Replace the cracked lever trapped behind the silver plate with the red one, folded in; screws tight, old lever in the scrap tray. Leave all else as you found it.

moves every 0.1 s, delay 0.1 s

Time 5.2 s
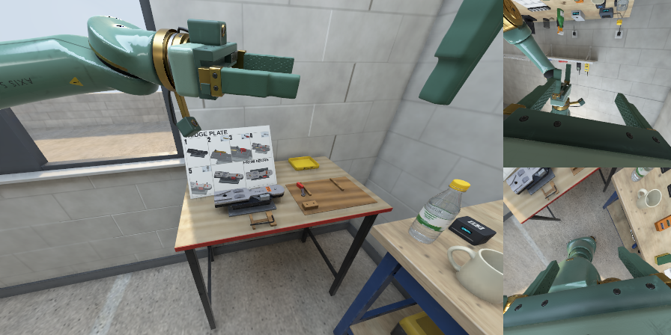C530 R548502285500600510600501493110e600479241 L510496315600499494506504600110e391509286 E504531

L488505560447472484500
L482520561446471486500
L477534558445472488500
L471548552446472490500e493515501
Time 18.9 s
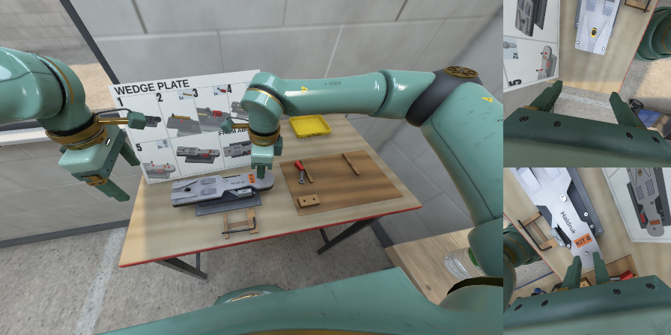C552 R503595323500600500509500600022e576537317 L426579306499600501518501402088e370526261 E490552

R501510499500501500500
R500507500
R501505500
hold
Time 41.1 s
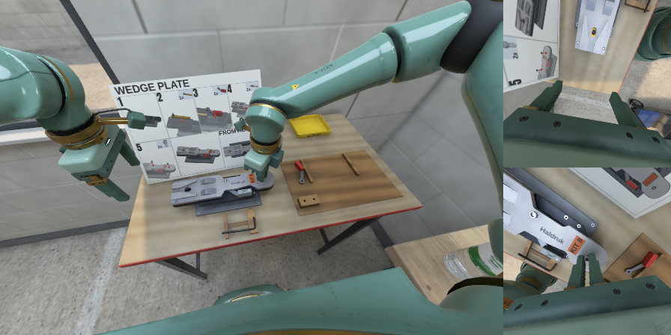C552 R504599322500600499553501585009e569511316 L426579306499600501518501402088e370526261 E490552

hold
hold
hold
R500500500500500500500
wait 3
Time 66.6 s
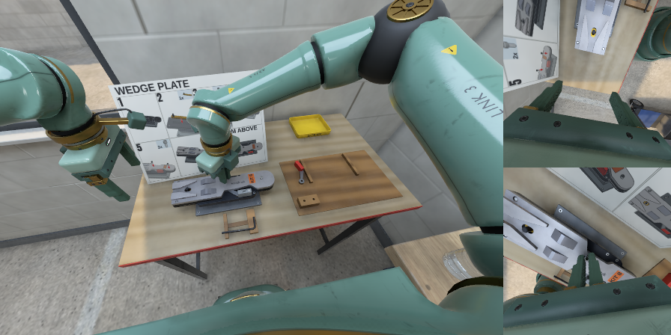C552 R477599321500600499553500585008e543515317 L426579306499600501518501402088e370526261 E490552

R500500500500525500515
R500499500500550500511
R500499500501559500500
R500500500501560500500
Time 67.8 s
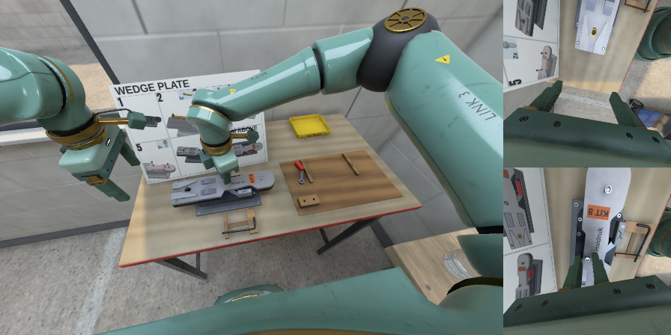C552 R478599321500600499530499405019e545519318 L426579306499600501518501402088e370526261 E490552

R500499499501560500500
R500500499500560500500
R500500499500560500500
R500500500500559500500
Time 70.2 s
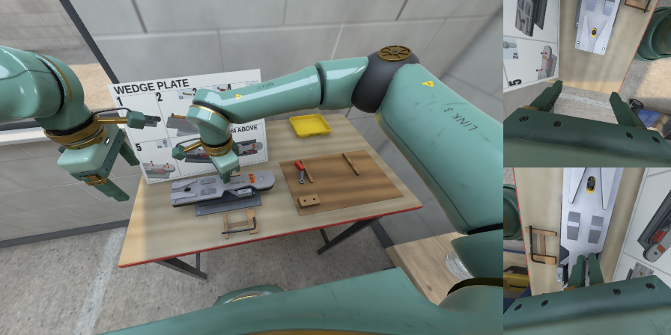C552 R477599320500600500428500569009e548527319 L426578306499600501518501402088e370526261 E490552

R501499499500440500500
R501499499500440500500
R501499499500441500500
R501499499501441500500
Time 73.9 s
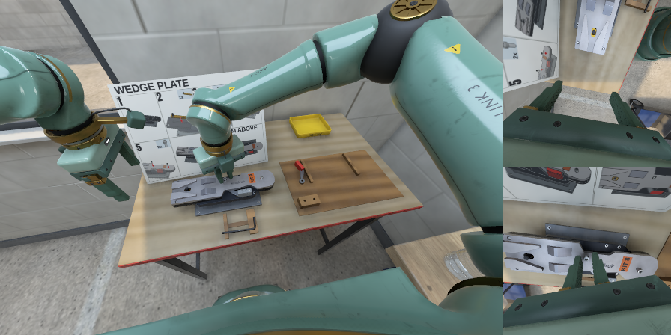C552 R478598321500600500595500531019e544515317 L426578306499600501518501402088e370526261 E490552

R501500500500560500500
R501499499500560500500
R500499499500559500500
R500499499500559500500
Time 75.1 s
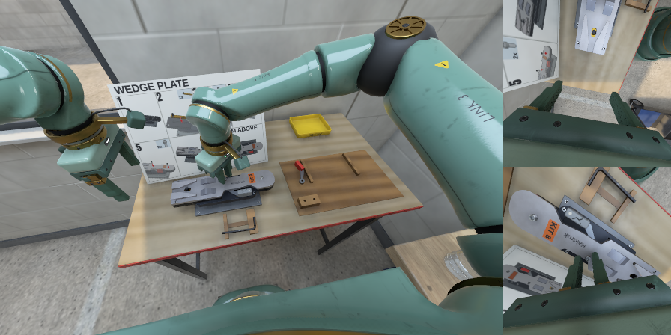C552 R478598320500600500427500431019e547521319 L426578306499600501518501402088e370526261 E490552

R500499500500559500500
R500500499500560500500
R500500500500560500500
R500499500500560499500
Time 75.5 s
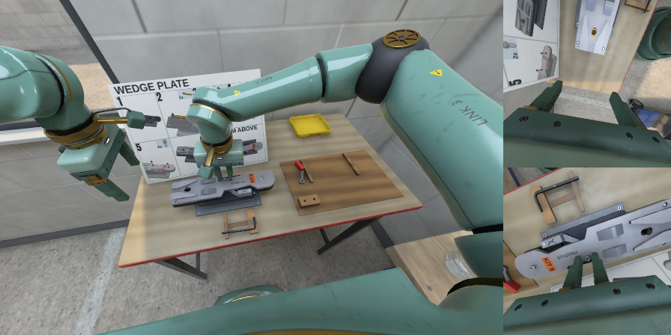C552 R477598320500600500401500514019e548525319 L426578306499600501518501402088e370526261 E490552

R500499500500559500500
R500500499500559500500
R501500499500560500500
R501500500500560499500
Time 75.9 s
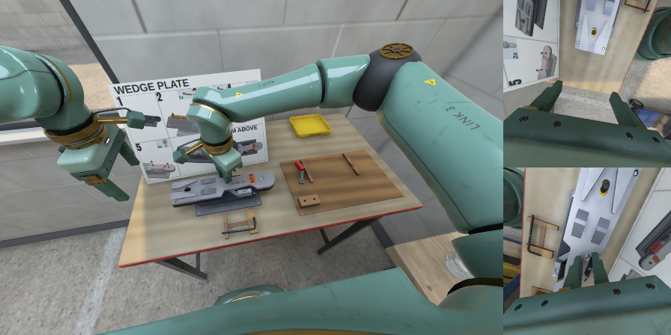C552 R477598321500600500449500586019e549529320 L426578306499600501518501402088e370526261 E490552

R500500500500555500500
R500499500500535500500
hold
hold
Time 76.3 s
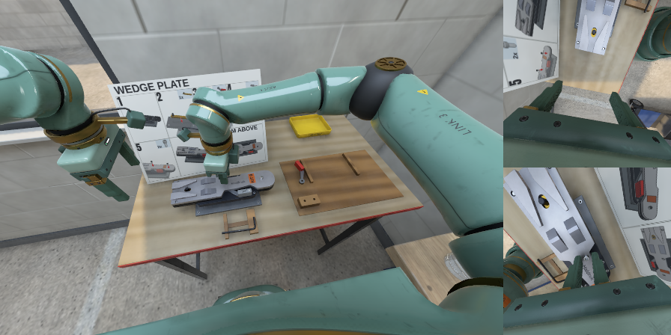C552 R477598321501600499512501599019e549532320 L426578306499600501518501402088e370526261 E490552

R500500499
R500500499500496500482
R500500499500475500500
R500500500501453500500
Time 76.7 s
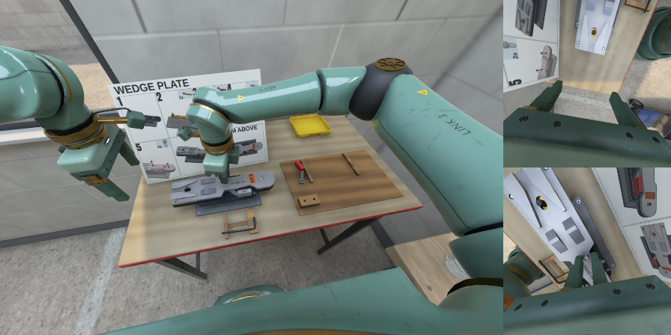C552 R477598321501600499505501600009e549531320 L426578306499600501518501402088e370526261 E490552

R500500500501442500500
R500500499500440500500
R500500499500440500500
R500500499500440500500
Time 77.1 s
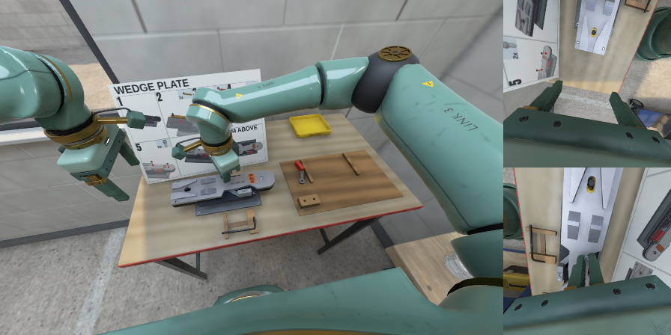C552 R477598321501600500428500569008e548527319 L426578306499600501518501402088e370526261 E490552

R500500499500440500500
R501500498500441500500
R501500498500441500500
R501500498500440500500
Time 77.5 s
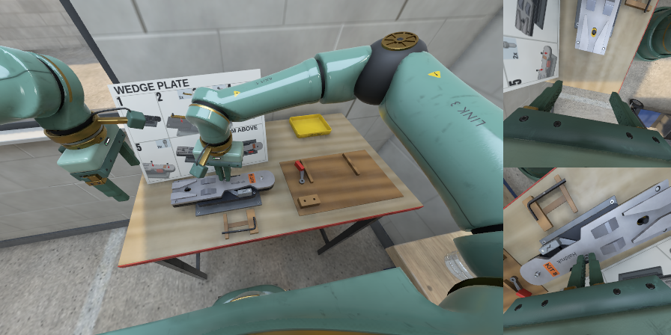C552 R477598320500600501401500487008e547523319 L426578306499600501518501402088e370526261 E490552

R501500499500440500500
R502500499500440499500
R502500499500440499500
R502500499500441500500
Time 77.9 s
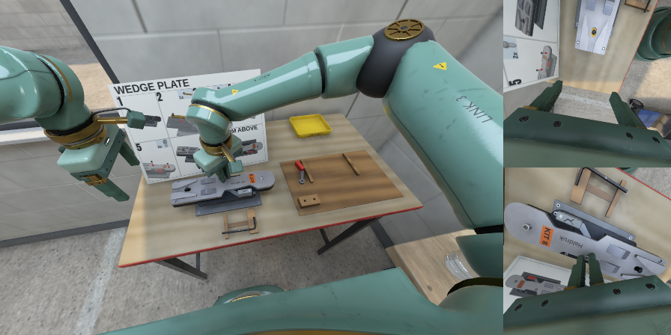C552 R477598320499600501449500414008e546520318 L426578306499600501518501402088e370526261 E490552

R502500499500441500500
R502500499500440499500
R502500500500440499500
R502500500500441499500
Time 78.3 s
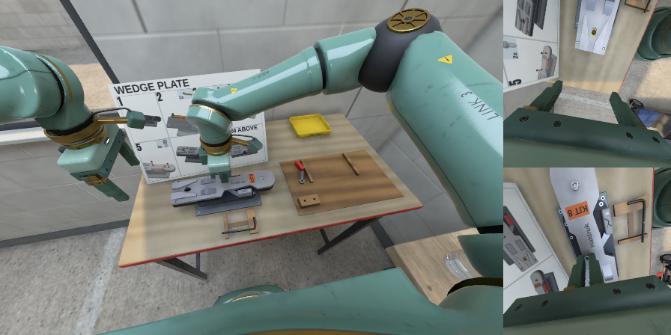C552 R478598320499600500536500407008e545517318 L426578306499600501518501402088e370526261 E490552

R502500500500441500500
R502500501500440500500
R502500501500440499500
R501500501501441499500
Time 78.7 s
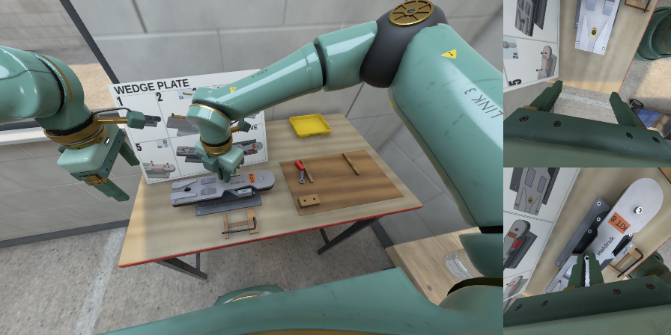C552 R478598321499600499595501470008e545516317 L426578306499600501518501402088e370526261 E490552

R501500501501441500500
R501500501500440500500
R501500501500440500500
R500499501501445500500
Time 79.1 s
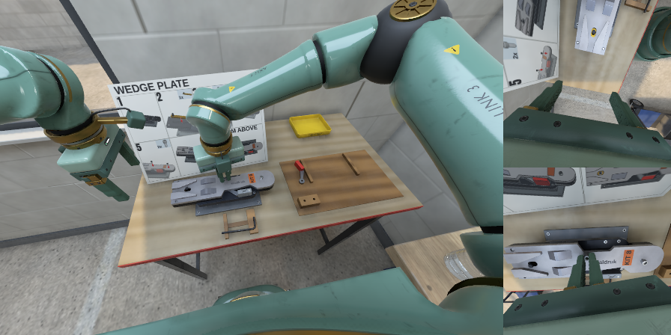C552 R477598321500600499583501556008e544514317 L426578306499600501518501402088e370526261 E490552

R500499501501466500500
R500500501500487500500
hold
hold
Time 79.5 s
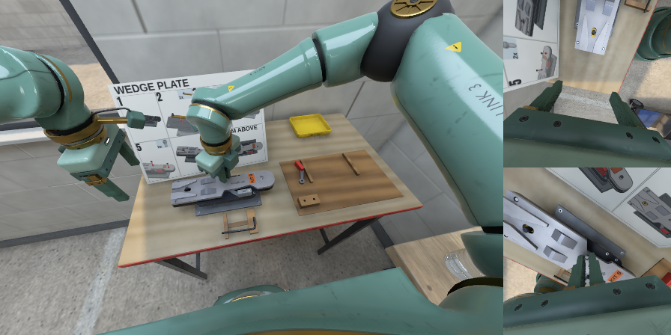C552 R477598321500600499552501585008e544514317 L426578306499600501518501402088e370526261 E490552

R500499501501501500515
R500499501501501500510
hold
R500500499
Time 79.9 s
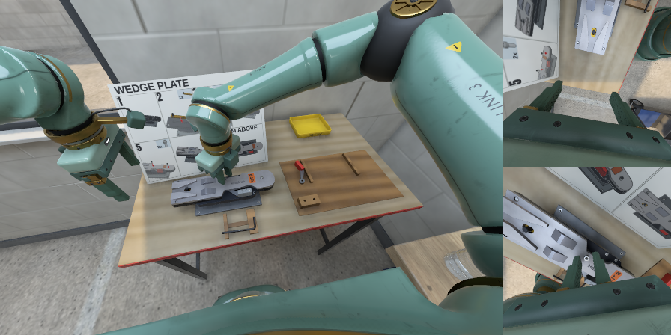C552 R477598321501600499553500585018e544514316 L426578306499600501518501402088e370526261 E490552

R500499499
R501495499500502500500
R504490499500507500505 L501500500
R514487497500522500500 L508502501
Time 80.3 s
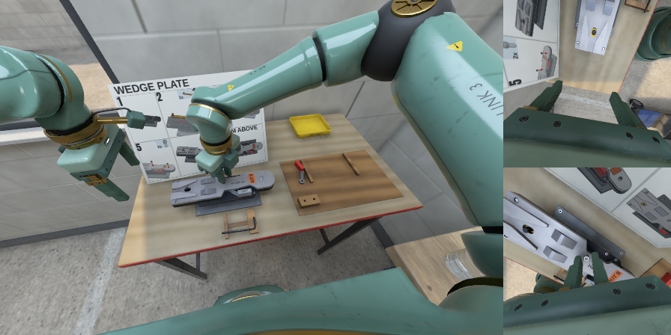C552 R478597321500600500555500584022e545512316 L426578306499600501518501402088e370526261 E490552

R525486495500538500500 L518506504
R532488495500548500500 L536510508
R535490495500552500500 L550514512500499500500
R535492495500554500500 L557518513
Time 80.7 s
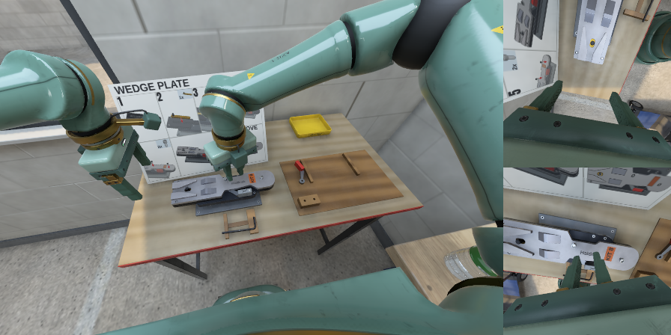C552 R489592320500600500592500539023e558508316 L437582309499600501518501402088e378526273 E490552

R534493496499555500500 L557520512
R534492496499555500500 L556522510
R535490495500555499500 L552523510
R535489494500555499500e535493489 L540524508
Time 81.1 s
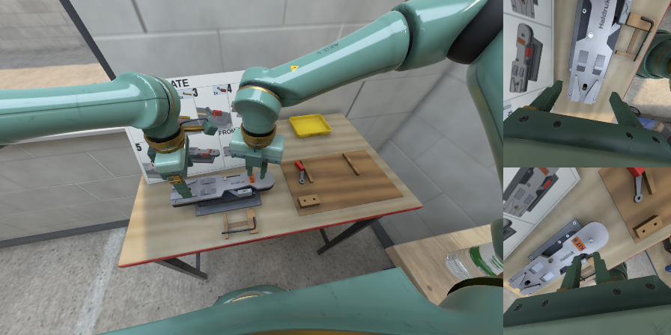C552 R504588317499600500591501459023e573507313 L461591314499600500519500402088e397530289 E490552

R535490494500554500500e535495487 L526525505
R531491494500550500500 L512521502
R526493495499543500500 L503515500
R516495496499528499500 L500508500
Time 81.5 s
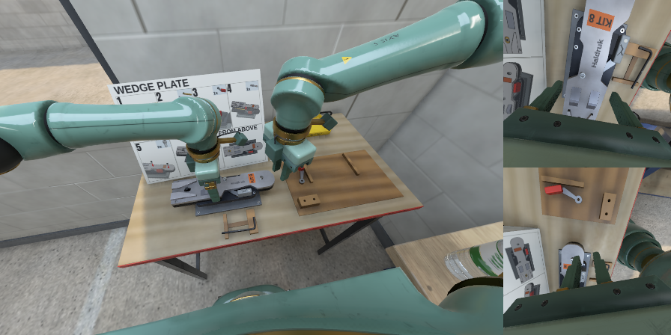C552 R518584314499600500537501407023e588506308 L471600316499600500519501402088e403537292 E490552

R507497498500513499500 L500503501501499500460
R502499499 L499501500500499500460
L499500499500500500460
L499500499500500500490
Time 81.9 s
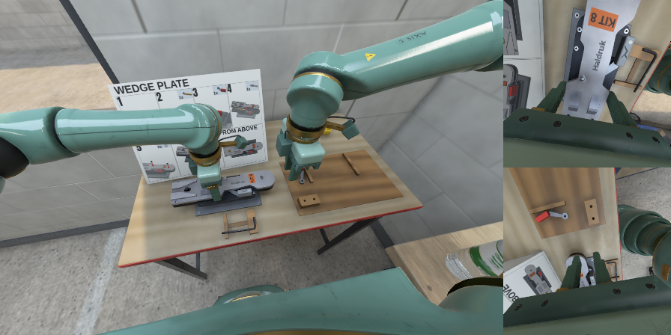C552 R522583314499600500519500402023e590506307 L471602316499600501520501402074e403537292 E490552

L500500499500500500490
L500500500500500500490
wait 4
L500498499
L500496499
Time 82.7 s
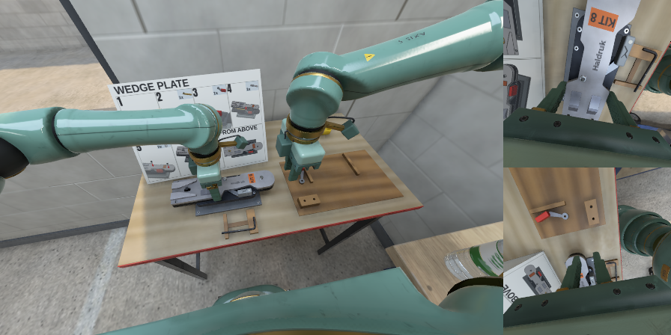C552 R522583314500600500519500402023e590506307 L471602316499600501520501402074e403537292 E490552

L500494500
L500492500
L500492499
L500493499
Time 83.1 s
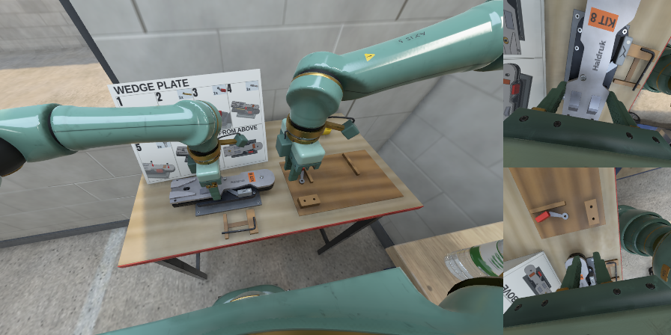C552 R522583314500600500519500402023e590506307 L471599316499600501519501402075e403535292 E490552

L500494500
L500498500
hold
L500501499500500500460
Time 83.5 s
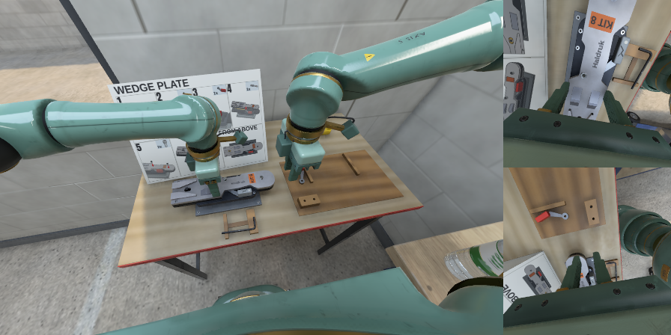C552 R522583314500600500519500402023e590506307 L471598316499600501520501402064e403535292 E490552

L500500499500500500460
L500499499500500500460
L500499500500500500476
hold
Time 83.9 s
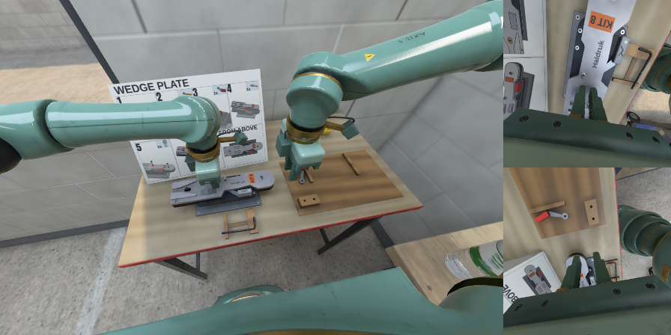C552 R522583314500600500519500402023e590506307 L471598316499600501520501402000e403535292 E490552

hold
L500500499500500500540
L500500499500500500540
L500500499500500500540
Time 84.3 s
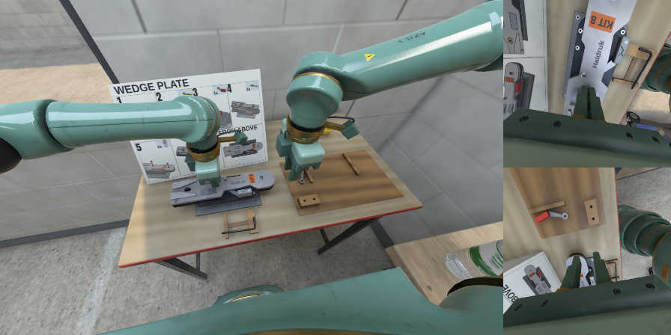C552 R522583314500600500519500402023e590506307 L471598316499600501520501402034e403535292 E490552

L500499500500500500540
L500499500500500500540
L501499500500500500515
L501500499
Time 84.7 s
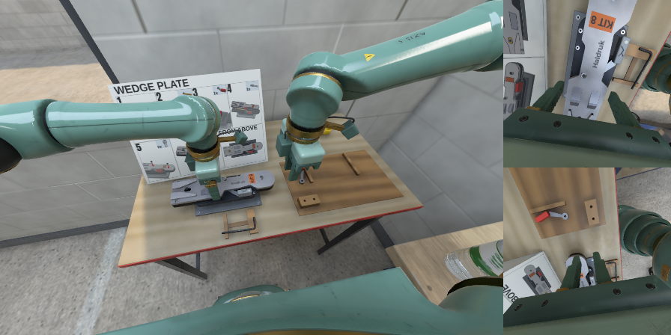C552 R522583314500600500519500402023e590506307 L471598316499600501520501402088e403535292 E490552

L500500499
hold
L499501500
L500503500
L500505499
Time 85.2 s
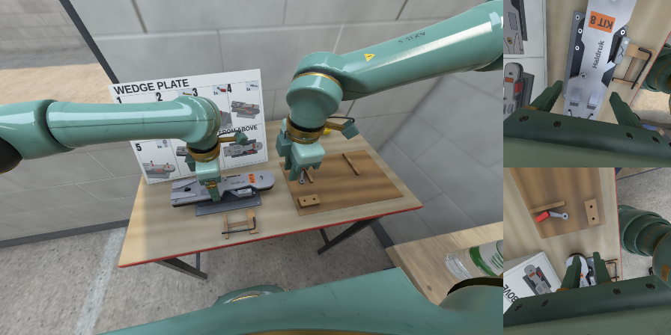C552 R522583314500600500519500402023e590506307 L471599316499600501520501402088e403535292 E490552

L500506499
L500506500
L500505500
hold
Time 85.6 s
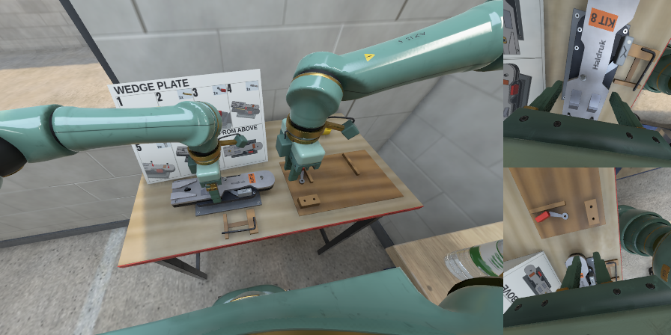C552 R522583314500600500519500402023e590506307 L471602316499600501520501402088e404537292 E490552

hold
L500500499500500500460
L500500499500500500460
L500499499500500500460
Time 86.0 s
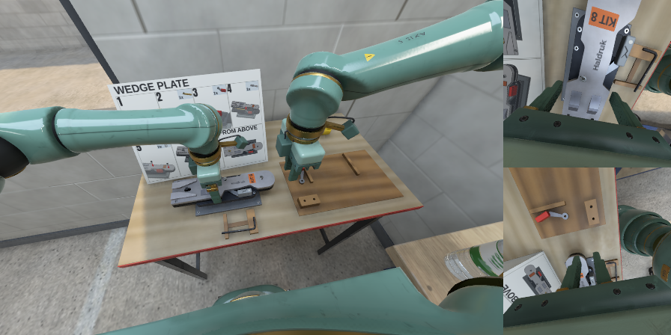C552 R522583314500600500519500402023e590506307 L471602316499600501520501402074e404537292 E490552

L500499500500500500490
L500499500500500500490
L500499499500500500490
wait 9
L500498499
L500496499
L500494499
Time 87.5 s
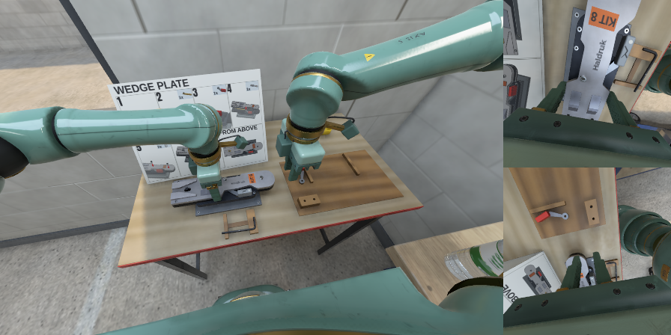C552 R522583314500600500519500402023e590506307 L471602316499600501520501402074e403537292 E490552

L500494499
L500495499
hold
L500497499
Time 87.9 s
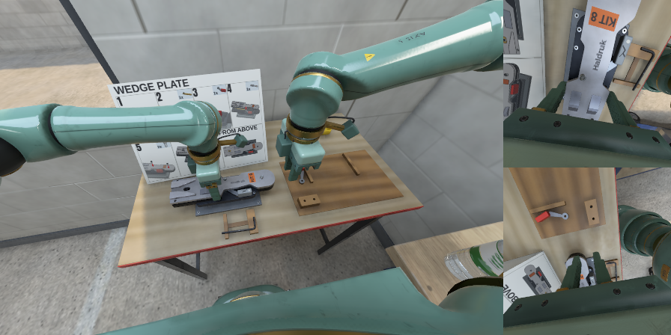C552 R522583314500600500519500402023e590506307 L471600316499600501519501402074e403536292 E490552

hold
hold
hold
L500491499
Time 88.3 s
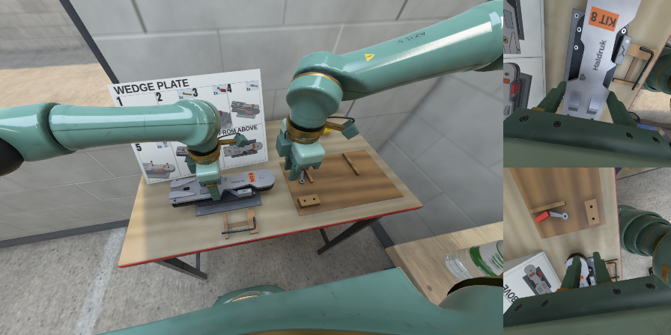C552 R522583314500600500519500402023e590506307 L471600316499600501520501402074e403535292 E490552

L500481499
L499472499
L495468499
R497500499 L480473497
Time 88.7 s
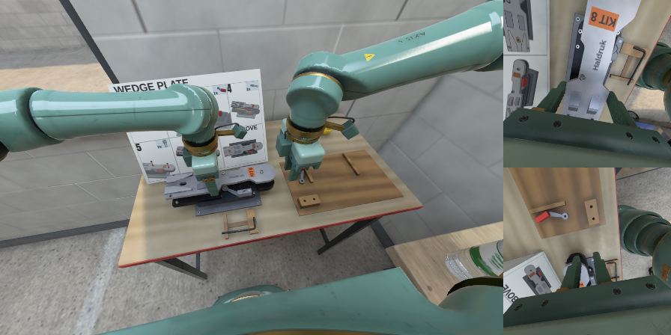C552 R522583314500600500519500402023e589506307 L470590316499600501520501402074e402528291 E490552

R492502499 L463482493e466495480
R483504497 L449490490e457503472
R475506496 L441496488500500500500e452503463
R470508496 L438497488
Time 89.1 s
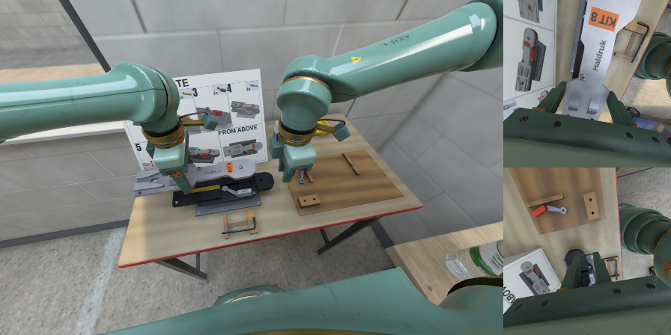C552 R515585313500600500519500402023e583507310 L450585312500600501519501402074e385528279 E490552

R468509496 L438497488
R468509496 L440498488
R469508497 L443498488
R470509497500500501500 L451498489
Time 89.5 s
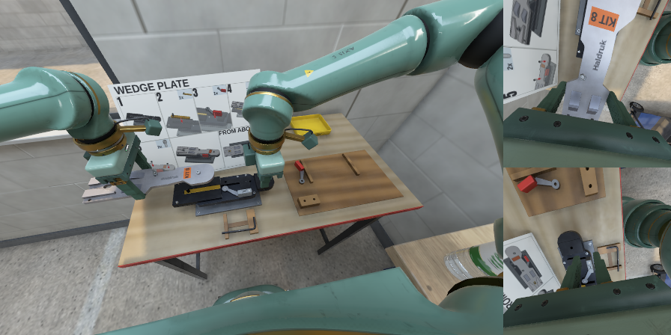C552 R501589312500600500519500402023e568509315 L424585307500600501519501402074e369530260 E490552

R472509496 L462498491
R479508497 L478498495
R487505498
R494502498
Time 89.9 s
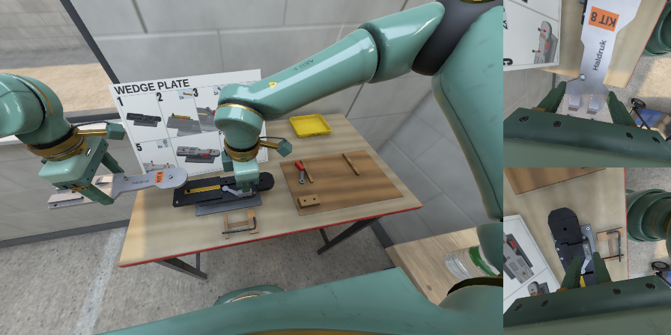C552 R492593311500600500519500402023e559512317 L413584305500600501519501402074e365531252 E490552

hold
R500499500
R500499500
hold
hold
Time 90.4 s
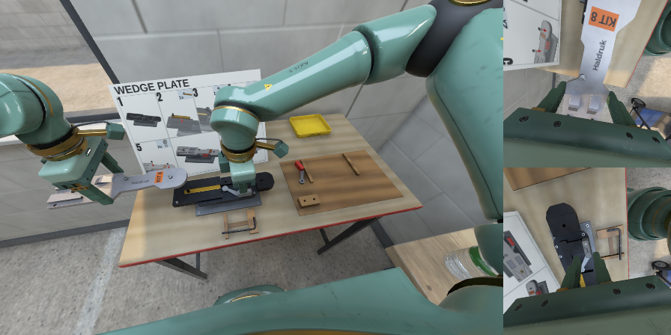C552 R491593311499600500519500402023e558512317 L414584305499600501519501402074e365530252 E490552

hold
R500503500
R500507500
R500510499
R501512499
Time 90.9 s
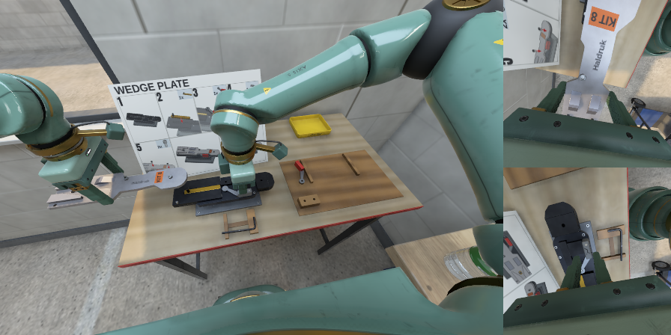C552 R491596311499600500519500402023e557514317 L414584305499600501519501402074e365531252 E490552

R500512500
R499511499
R500509499
R501506499
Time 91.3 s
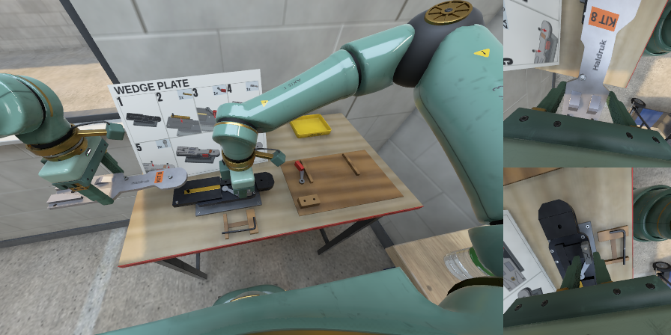C552 R491601311499600500519500402023e556517318 L414584305499600501519501402074e365531252 E490552

R501503499
hold
hold
R500499499500500500477
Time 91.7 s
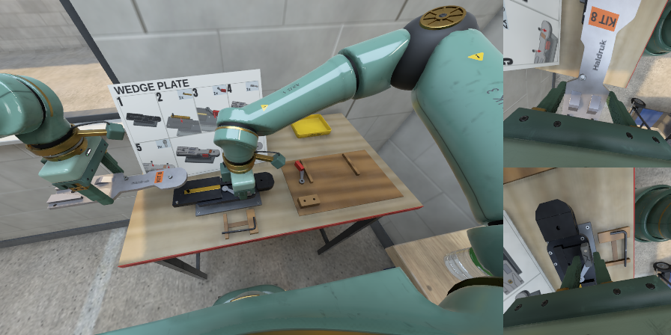C552 R491602311499600500519500402023e556518318 L414584305499600501519501402074e365531252 E490552

hold
hold
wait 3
R500496500
R500492500
